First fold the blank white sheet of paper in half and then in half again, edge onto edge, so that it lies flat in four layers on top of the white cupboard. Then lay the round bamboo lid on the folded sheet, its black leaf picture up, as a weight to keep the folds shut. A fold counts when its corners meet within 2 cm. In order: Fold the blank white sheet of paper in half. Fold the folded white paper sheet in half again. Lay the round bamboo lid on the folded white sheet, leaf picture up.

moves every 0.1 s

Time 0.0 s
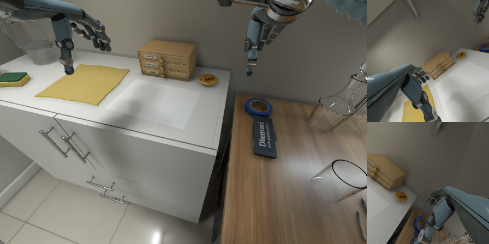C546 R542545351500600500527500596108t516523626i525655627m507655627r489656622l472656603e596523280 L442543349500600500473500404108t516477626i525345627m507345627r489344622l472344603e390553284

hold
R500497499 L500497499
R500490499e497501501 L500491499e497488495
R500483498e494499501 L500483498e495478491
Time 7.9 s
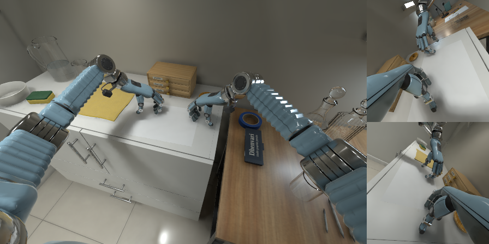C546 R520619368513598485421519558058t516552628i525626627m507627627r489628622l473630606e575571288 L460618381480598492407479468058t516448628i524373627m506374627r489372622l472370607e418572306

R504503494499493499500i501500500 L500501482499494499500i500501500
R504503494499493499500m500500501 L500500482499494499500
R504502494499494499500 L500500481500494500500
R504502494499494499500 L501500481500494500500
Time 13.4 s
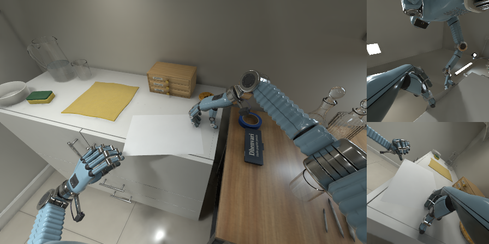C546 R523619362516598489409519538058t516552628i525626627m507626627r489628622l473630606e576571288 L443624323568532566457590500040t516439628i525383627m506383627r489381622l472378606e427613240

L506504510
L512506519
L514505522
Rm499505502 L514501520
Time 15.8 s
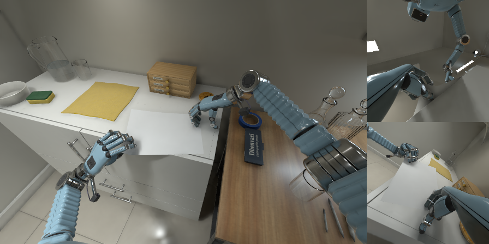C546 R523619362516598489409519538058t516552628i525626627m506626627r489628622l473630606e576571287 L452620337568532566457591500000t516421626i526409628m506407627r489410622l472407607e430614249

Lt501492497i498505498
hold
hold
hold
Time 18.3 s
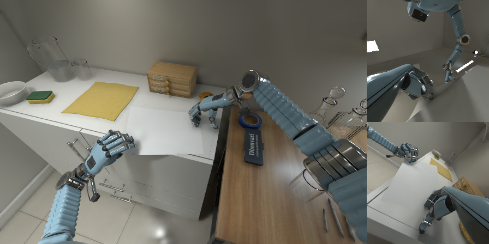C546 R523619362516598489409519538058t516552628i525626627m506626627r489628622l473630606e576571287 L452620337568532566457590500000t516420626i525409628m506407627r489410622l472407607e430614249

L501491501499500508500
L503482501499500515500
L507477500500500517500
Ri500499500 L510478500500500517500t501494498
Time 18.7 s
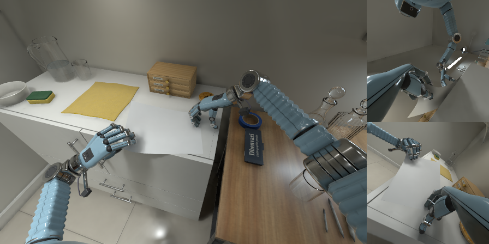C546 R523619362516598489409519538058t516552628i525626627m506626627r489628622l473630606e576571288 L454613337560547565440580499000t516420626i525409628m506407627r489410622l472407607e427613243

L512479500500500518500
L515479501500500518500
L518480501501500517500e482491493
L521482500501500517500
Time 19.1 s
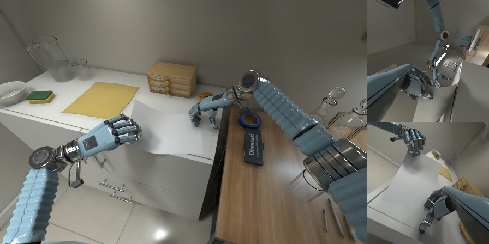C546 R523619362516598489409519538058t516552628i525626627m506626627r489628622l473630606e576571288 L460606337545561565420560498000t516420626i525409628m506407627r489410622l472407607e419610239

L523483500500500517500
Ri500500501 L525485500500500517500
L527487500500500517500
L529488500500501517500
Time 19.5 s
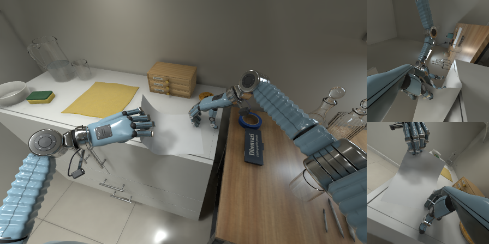C546 R523619362516598489409519538058t516552628i525626627m506626627r489628622l473630606e576571288 L470600337527572564407537498000t516420626i525409628m506407627r489410622l472407607e411605241

L531490501501501517500
L531493501501500517500
L532495500500500517500
L532497500500501517500
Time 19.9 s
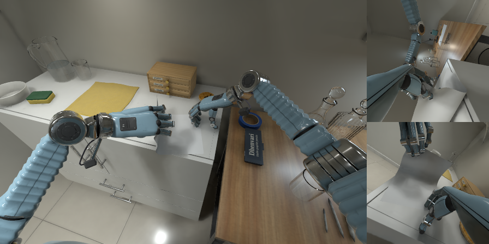C546 R523619362516598489409519538058t516552628i525626627m506626627r489628622l473630606e576571288 L483598337507577564401511498000t516420626i525409628m506407627r489410622l472407607e405600254

L532499500500501517500
L531501500500500517500
L530504500500500517500
L529507500500501517500
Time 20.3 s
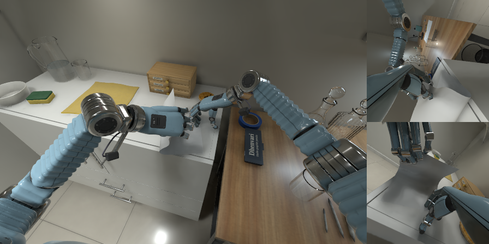C546 R523619362516598489409519538058t516552628i525626627m506626627r489628622l473630606e576571288 L495599337486576564401484498000t516420626i525409628m506407627r489410622l472407607e410597275

L528509501500501517500e531495544
L526510501499500517500
L524512500499500516500
L522515500500501516500
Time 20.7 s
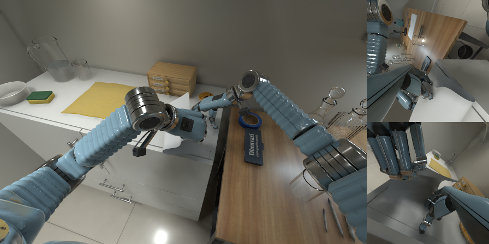C546 R523619362516598489409519538058t516552628i525626628m506626627r489628622l473630606e576571287 L505604337467570564409459498000t516420626i525409628m506407627r489410622l472407607e424594293

L520516500500501517500
L518517500499500517500
L515519500499500517500
L512520500499501517500
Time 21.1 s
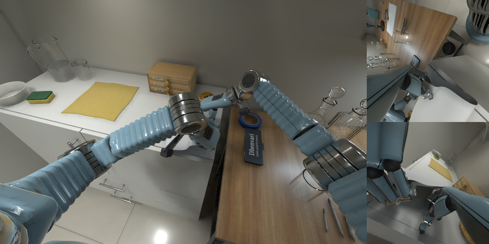C546 R523619362516598489409519538058t516552628i525626628m506626627r489628622l473630606e576571287 L511612337450559563423436498000t516420626i525409628m506407627r489410622l472407607e439591303

Rm501506502 L508521500499501517500
L506520500500500516500
Ri500499500 L503513500500500509500
hold
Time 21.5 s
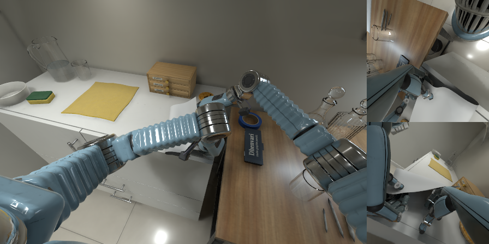C546 R523619362516598489409519538059t516552628i525627627m507627627r489628622l473630606e576571288 L512618337439548563436423498000t516420626i525409628m506407627r489410622l472407607e449589307

Ri500499500m500505502 L499502500499501500500
hold
R504506499
R519495500
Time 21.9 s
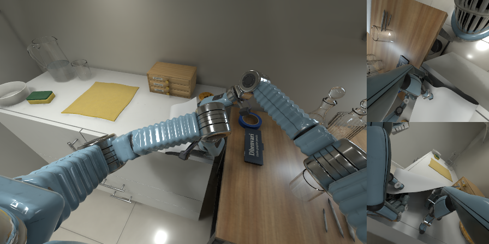C546 R524619362516598489409519538059t516552628i525626627m507629628r489628622l473630606e577571287 L512618337440549563436423499000t516420626i525409628m506407627r489410622l472407607e449589307

R534481501
R530464502m499500500
R514454502i500501500m500496499
R495452501m500495498
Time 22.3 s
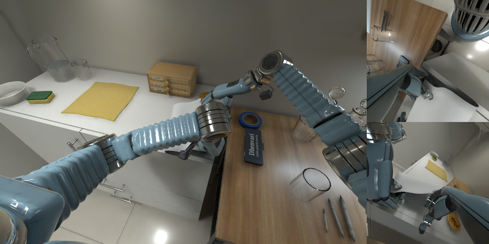C546 R534603363517598488410520538060t516552628i525626628m507629628r489627622l473630606e582564288 L512618337440549563436423499000t516420626i525409628m506407627r489410622l472407607e449589307

R481459499
R466477498499501500500
R453495497499501500500
R448505497499501499500
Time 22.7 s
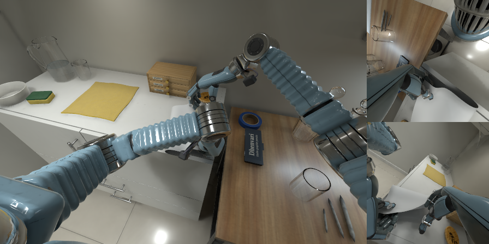C546 R518595362518598486410521539058t516552628i525626627m507627627r489627622l473630606e577560291 L512618337440549563436423499000t516420626i525409628m506407627r489410622l472407607e449589307

R448508496
R451513496500501500500
R456521496e478508504
R470534498
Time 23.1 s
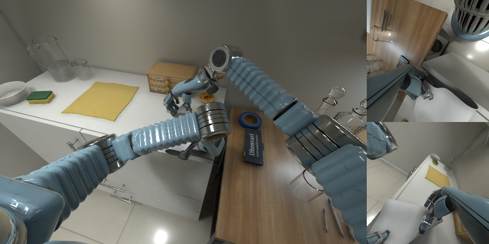C546 R500601360518597485411523539058t516552628i525626627m507627627r489627622l473630606e566562294 L512618337440549563436423499000t516420626i525409628m506407627r489410622l472407607e449589307

R484543499
R495538499
R500526499
R501519500
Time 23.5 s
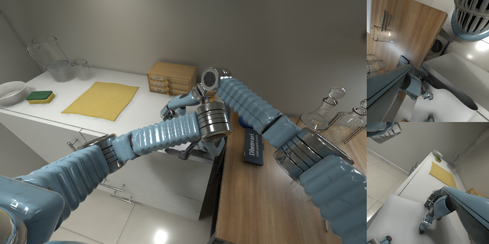C546 R495617359518597486411522540059t516551628i525626627m507627627r489627622l473630606e562569293 L512618337440549563436423499000t516420626i525409628m506407627r489410622l472407607e449589306

R501516500
R500511500
hold
R501505499
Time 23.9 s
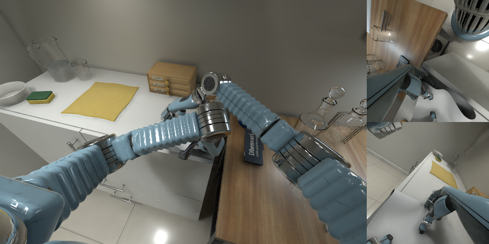C546 R495619360517598486411521540056t516551628i525624627m507624626r489627622l473630606e562571292 L512618337440549563436423499000t516420626i525409628m506407627r489410622l472407607e449589307

hold
Ri500503501 L500501500
Rm500503502
Ri500504501
Rm500504502
hold
Ri500505500m500504501
R500505500m500505501
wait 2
Ri500505500 Lm500502499
Rm500505501 Lt501494498i499503498m500501499r500499500l500499500
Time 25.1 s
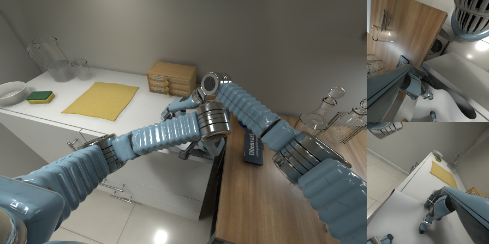C546 R495619360517598487411521540057t516551628i525625627m506625627r489627622l473630606e562571292 L512618337440549563436423499000t516420626i525409628m506407627r489410622l472407607e449589307

Ri500506500 L500499500t501499499i500496499m500496500r500493500l500494500
Rm500506502 L501496498t501503500i500488499m500489500r500486500l500489500
L505494495t500512501i501483500m500483500r500481500l500485501
L510490490t500506501i500487500m500490500r500490500l500490500e509491508
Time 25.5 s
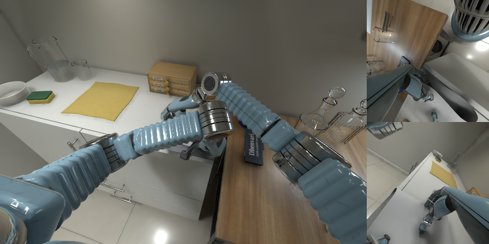C546 R495619360517598487411521540059t516551628i525627627m506627627r489627622l473630606e562571292 L514616336440549563436423499015t516426626i525396627m506393627r489393623l472393607e450589307

R501505499 L514486486t500512501i500483500m500489500r500488500l501488500e512482515
L508485477t500513501i499489500l500490499e509478517
L497486463i499494500e502479514
Ri500501501 L484488462498497497500t500503501i500499500m500497500r500497500l500495499e489479513
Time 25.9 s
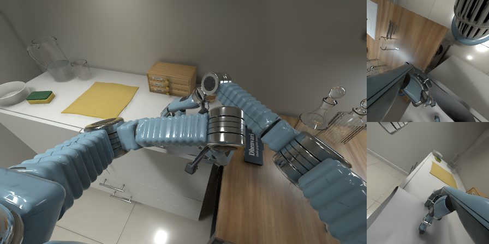C546 R495619360517598487411521540060t516551628i525629627m506628627r489627622l473630606e562571292 L516610325440548564436423499037t516438628i525384627m506386627r489385623l472383607e453581313

Rm500503501 L475489474495493493500t500499500e472480510
Ri501500500 L469491490491489489500t500499499i500498500m500497500r500497500l500497500e455480505
Ri501499500 L466492504488486485500t501499498e438477497
L464493511487485483500t500503499i500496500m500496500r500496500l500496500e429480486
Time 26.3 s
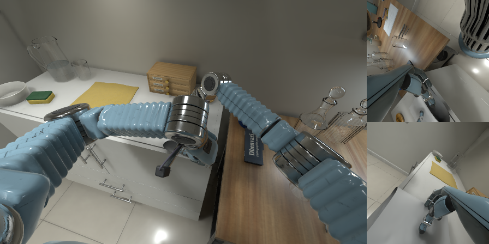C546 R495619360516598487411520540060t516551628i525628627m507627627r489627622l473630606e562571292 L502606319442567546423436496040t516439628i525382627m507383627r489382623l472379606e436571315

Rm500502501 L462493514487484483500l500497500e429485475
Ri500499501 L462493514488484483500t500504500i500496500m500496500r500496500l500496500
L462493514489484484500t500503500
R502504499i500499501 L462494513489484484500t500504500i500497500m500496500r500497500l500497500
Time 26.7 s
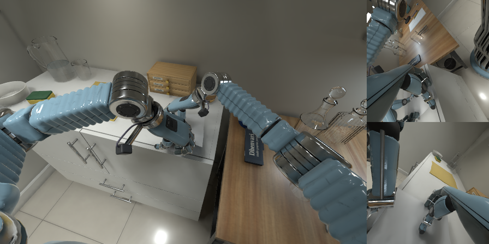C546 R495619360516598487411520540059t516551628i525627627m507627627r489627622l473630606e562571292 L489604323452585523412454488047t516443627i525378627m507379627r489378623l472375606e407565302

Ri500499500 L462494514488485484500r500498500
Ri500498500 L462494514489485484500t500505500i500496500m500496500r500496500l500496500
Rm499502501 L463494514489484484500t500504500i500497500e467487455
L475497522491487487500m500498500e485498475
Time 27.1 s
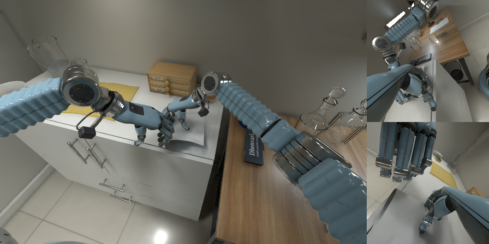C546 R495619360517598487411521540059t516551628i525627627m506627627r489627622l473630606e562571292 L472602328475597496407475472056t516447628i525375627m507374627r489374623l472371607e389558282

L495501535495492492500i500499500
L511512537498496497500
L517528528
R502505499m500502501 L512534515
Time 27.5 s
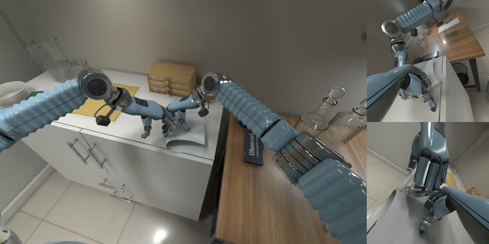C546 R495619360517598487411521540058t516551628i525626627m506627627r489627622l473630606e562571292 L477609341481598491408479468057t516447628i525374627m507374627r489373623l472371606e394565287

L505529506
R502504499 L501521501501500500500
Rm501502502 L500518501
L500513501
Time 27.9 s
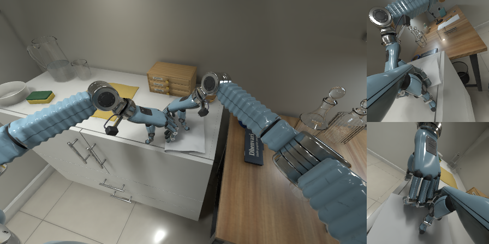C546 R495619360517598486411521540058t516551628i525625627m506627627r489627622l473630606e562571292 L477617342481598492408479468056t516447628i525374627m507375627r489373623l473370606e396570286

R502505499 L500506500
Lm500498501
hold
Lm500498501
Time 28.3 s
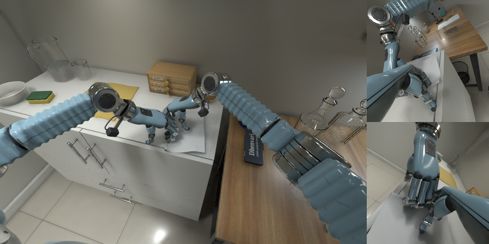C546 R495619360517598487411521540058t516551628i525625627m507627627r489627622l473630606e562571292 L477618342481598492408479467056t516447628i525374627m507375627r489373623l472370606e396571286

Ri500501500
Lm499497500
hold
Rm500502502
hold
Ri500502500 L500502500m500498501
L500503500
Lm501498501
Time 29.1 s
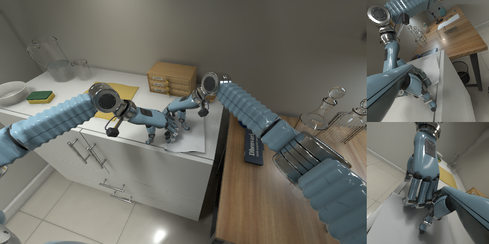C546 R495619360517598487411520540058t516551628i525626627m507627627r489627622l473630606e562571292 L477619342481598492408480467057t516447628i525374627m506374628r489373623l472370606e396571286

L499503500
L499504500i500499501
hold
Rm500501501
R501505499 Lm500498500
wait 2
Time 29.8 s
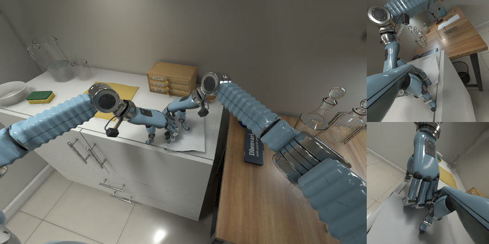C546 R495619360517598487411521540058t516551628i525626627m506626627r489627622l473630606e562571292 L477619342482598492408480467057t516447628i525374627m506374627r489373623l472370606e396571286

R502498499
R502492502498501499500
R501491519499505499500
R500495534500509499500i500499500
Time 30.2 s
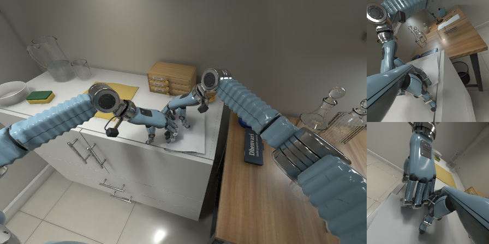C546 R495616363517597485412522543059t516551628i525627627m507628628r489627622l473630606e560568294 L477619342482598492408480467057t516447628i525374627m506373627r489373623l472370606e396571286

R500504526m500499499 L499504499
R500511509500502500500
R501508501m500499499
R501504500
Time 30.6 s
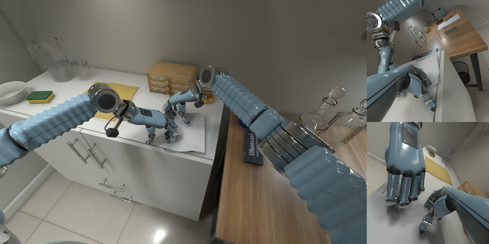C546 R495619369516597484415522547058t516551628i525625627m507626627r489627622l473630606e554565296 L477619342482598492408480467057t516447628i525374627m506373627r489373623l472370606e396571286

Ri500501500
Lm501499500
hold
Ri500502500
Rm500501501
Li500498500
R501503500
R501504500 Lm499500500
Ri500502500
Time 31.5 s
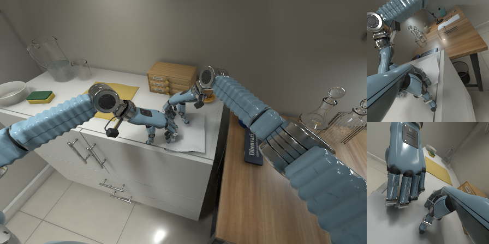C546 R495619369516597484415522547058t516551628i525625627m507626627r489627622l473630606e554566295 L477619342482598492408480467057t516447628i525374627m507373627r489373623l472371606e396571286

hold
Ri500503500
Li500498501
R502503500i500503501
R502497500 Lm500501501
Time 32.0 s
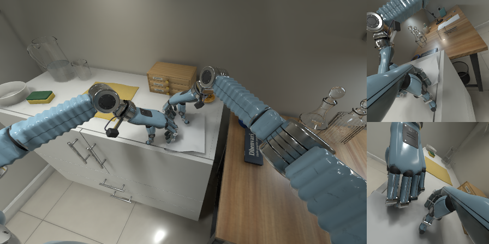C546 R495619369516598485415521547058t516551628i525626627m507626627r489627622l473630606e554566295 L477619342482598492408480467057t516447628i524374627m506373627r489373623l472370606e396571286

R501491503500501499500
R501491519500505500500
R502495531500508500500i500500499 L499503499
R502505523501506500500i500498499
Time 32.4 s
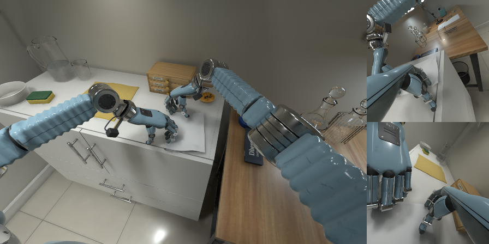C546 R496616377515597483418522553059t516551628i525628628m507627628r489627622l473630606e547559298 L477619341482598492408480468057t516447628i524374627m506374628r489373623l472371606e396571285

R501511508
R501509501m500499500
hold
Li501498501
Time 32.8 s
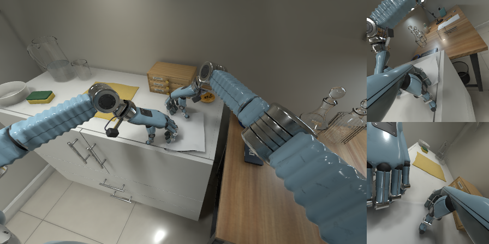C546 R496619378515598484419521554058t516551628i525626627m507626627r489627622l473630606e544558298 L477619342482598492408480467057t516447628i525374628m506374628r489373623l472371606e396571286

R501502500
Rm500501500
Li501498500m500500499
R501502500
R501503500
Ri500501501 Lm500499500
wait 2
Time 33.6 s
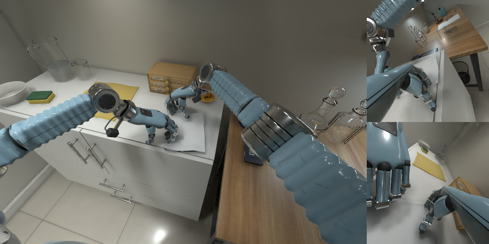C546 R496619379514598484419521554058t516551628i525626627m507626627r489627622l473630606e544558298 L477619342481598492408480467057t516447628i525374627m506374627r489373623l472371606e396571286

R502487499 L500495500i500498500
R505472497m499501500 L500487502m500499501
R515473490 L501484509
R525484481499501500500 L502488514i500501500m500501500
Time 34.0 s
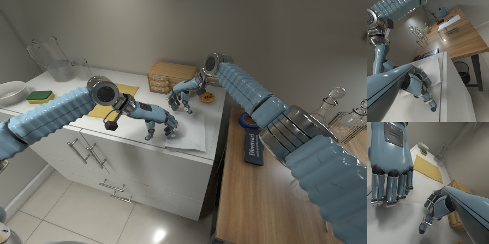C546 R500610375515598485419521555059t516551628i525627628m506627627r489627622l473630606e553559298 L477614344481598492408479468058t516447628i525372627m506373628r489373623l472371606e396569288

R531493478i500499499m501500500 L503495518i500502500m500501500
R533497476499501500500 L502498519499501500500
R533498476499501500500 L501499520
R532498476e537509483 L502500520
